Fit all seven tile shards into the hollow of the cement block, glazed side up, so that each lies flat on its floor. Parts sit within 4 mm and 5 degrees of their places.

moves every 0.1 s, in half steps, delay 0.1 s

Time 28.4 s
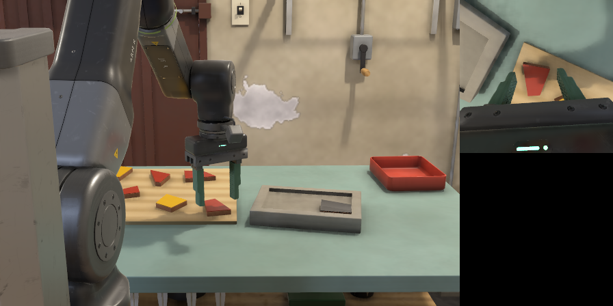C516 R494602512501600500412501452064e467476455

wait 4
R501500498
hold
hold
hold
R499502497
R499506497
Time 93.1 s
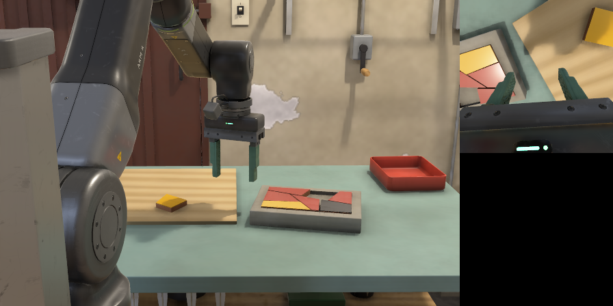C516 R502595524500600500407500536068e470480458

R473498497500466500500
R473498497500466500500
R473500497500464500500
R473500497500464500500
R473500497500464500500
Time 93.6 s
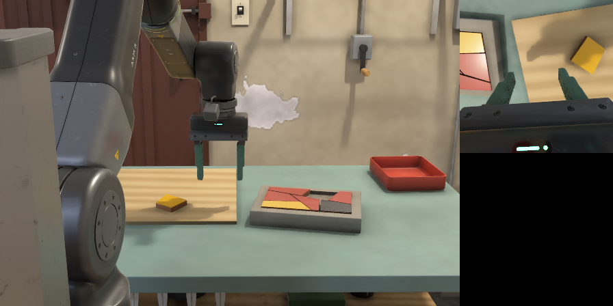C516 R495595524500600499400500502068e467479458

R472500499500464500500
R471502498500466500500
R471502498500466500500
R471502498500464500500
R469504497500464500500
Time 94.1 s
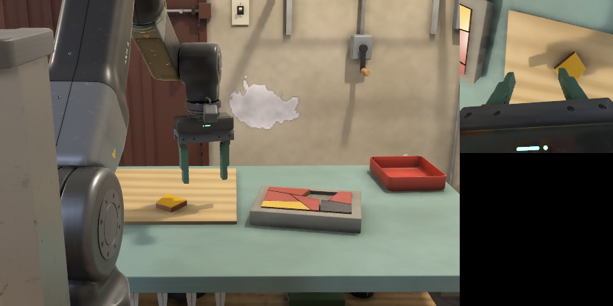C516 R487596524501600499405500469068e463478457

R466504497500466500500
R466504497500466500500
R466504497500464500500
R464508496500464500500
R467510496500466500500
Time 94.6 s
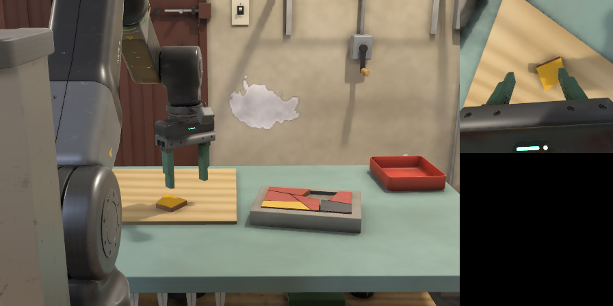C516 R478597524501600500421500438068e458478457

R469512497500470500500
R472512499500476500500
R479512499499486502500
R486512496501494503500
R492508497502498501500
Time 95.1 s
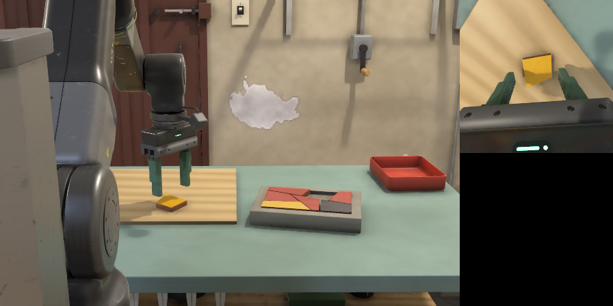C516 R471601523501600499436500423068e454479459

R496504500
hold
R498500499
R499500497
hold
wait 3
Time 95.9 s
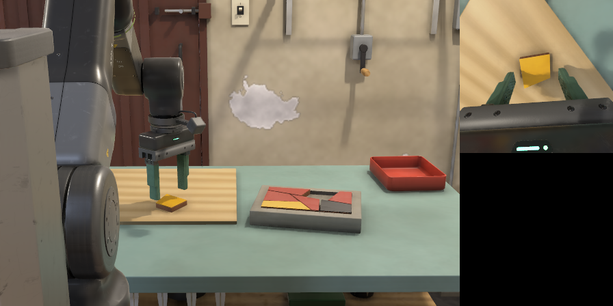C516 R470602523500600500437500423068e454479459

hold
R501498498
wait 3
R501502498
R501506498
R499512497
R499514497
R501512498
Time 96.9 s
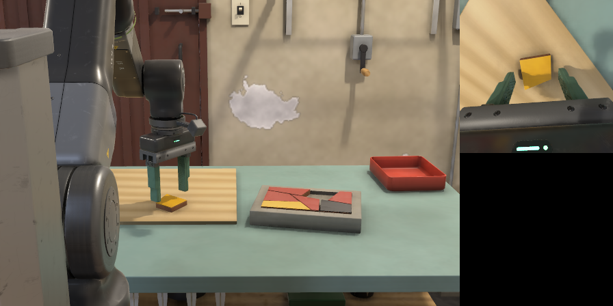C516 R470604523500600500437500423068e454480460

R503510499
R501508498
R501504498
R499502497
hold
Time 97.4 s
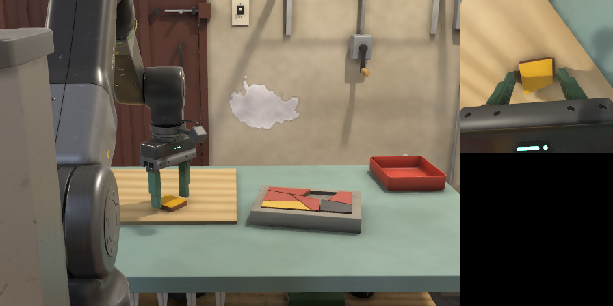C516 R471607523500600500437500423068e454481462

R498500499
hold
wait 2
R501498498500498500494
hold
hold
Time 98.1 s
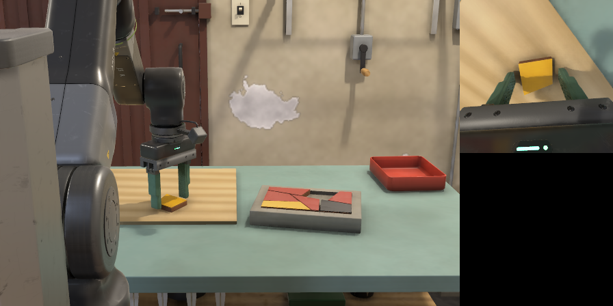C516 R470607523500600500437500422068e454481462

R499500497
R499500497500502500494
hold
R501498498500500500494
hold
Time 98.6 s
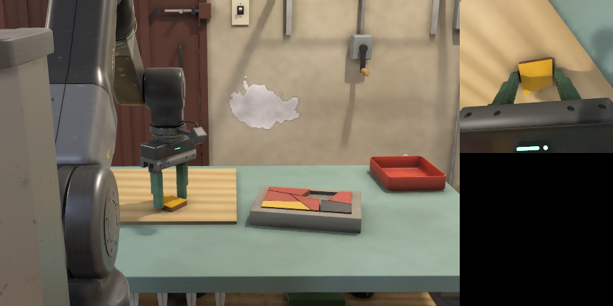C516 R470607523500600500437500423056e454481462

R498498499500500500494
R498498499
R499498497500500500494
R501498498
hold
hold
